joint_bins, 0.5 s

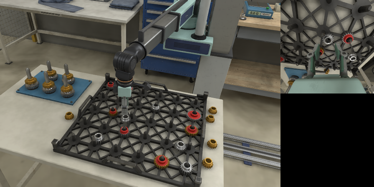R joints -79 88 161 161 0 -88 64, 202 766 87, 0 0 -100, -26 97 0, 47. Torso joints 655. Base. Camera -51 1482 736, 20 -77 -60, -96 -28 4

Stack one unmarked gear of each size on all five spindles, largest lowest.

128 127 128 128 127 129 129 116 128 128 128 128
